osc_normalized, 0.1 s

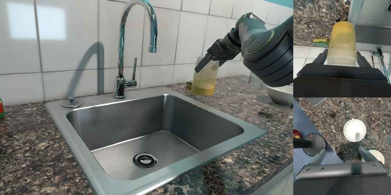R 603 12 1142, -5 41 -91, 98 21 4, 110. L 551 508 1051, 46 45 -77, -70 71 0, 88. Camera -260 617 1190, 93 13 -34, 17 -98 8

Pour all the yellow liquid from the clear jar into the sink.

[-0.001, 0.003, 0.000, 0.000, 0.000, 0.000, -1.00, -0.122, 0.091, -0.013, -0.003, 0.000, 0.030, -0.43]
